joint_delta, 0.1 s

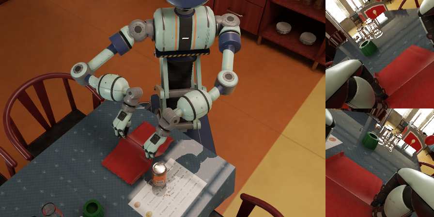R joints 49 60 -53 126 34 -105 93, 492 -331 73, 2 -1 -100, 71 -70 3, 0, tips 16 40 125, 25 51 126, 6 50 125, -10 43 56. L joints 81 -8 -87 57 67 -51 19, 609 -214 72, 3 -3 -100, -64 76 -4, 0, tips 15 -38 126, 24 -49 125, 2 -47 125, -10 -43 56. Torso joints 293. Camera 1411 -251 1384, -63 7 -78, 10 99 1

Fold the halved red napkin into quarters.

R533500518512517463481500t502522491i497490496m499491495r500500500 L525511517522504492510501t503476491i497509496m503508495r500501500
